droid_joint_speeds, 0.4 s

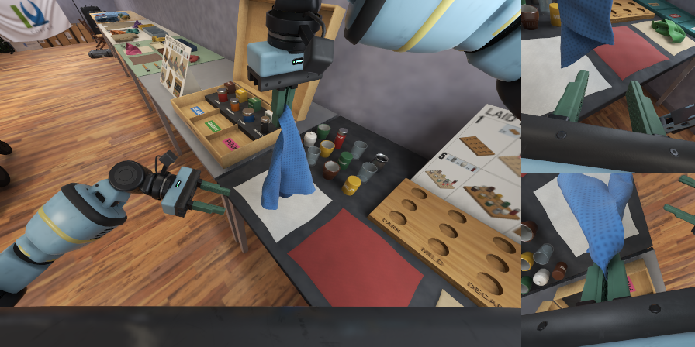R joints 136 17 -82 87 106 -101 -133, 488 -37 1138, 6 3 -100, -45 89 0, 3. L joints 58 48 -40 112 119 -59 -63, 421 95 950, -10 -95 -29, -99 10 1, 44. Torso joints 416. Base. Head 0 49. Camera 187 0 1320, 66 0 -75, 0 -100 0

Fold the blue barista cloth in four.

[-0.09, 0.04, -0.11, 0.15, -0.06, 0.12, 0.40, 1.00, -0.23, 0.24, 0.00, 0.28, -0.23, 0.31, 0.12, 0.60, 0.000, 0.000, 0.000, 0.000, 0.00, 0.00]
